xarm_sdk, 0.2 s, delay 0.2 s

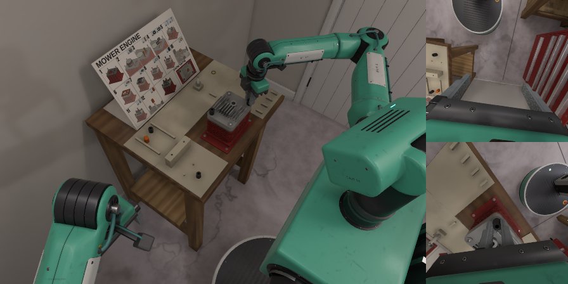R 463 -361 156, 0 0 -100, -89 46 0, 16. L 420 297 330, 0 0 -100, 0 100 0, 110. Base. Camera 181 337 971, 29 -47 -83, -82 -58 4
right.set_servo_cartesian([463.4, -360.6, 155.7, -179.8, 0.0, -117.1])
right.set_gripper_position(124)
left.set_servo_cartesian([419.6, 297.4, 329.6, 179.9, -0.1, -180.0])
left.set_gripper_position(850)
base.move(0.0, 0.0, 0.0)

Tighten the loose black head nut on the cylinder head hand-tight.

right.set_servo_cartesian([463.2, -360.7, 155.7, -179.9, 0.0, -106.3])
right.set_gripper_position(232)
left.set_servo_cartesian([419.8, 297.8, 329.4, 179.9, 0.0, -180.0])
base.move(0.1, 0.0, 0.0)
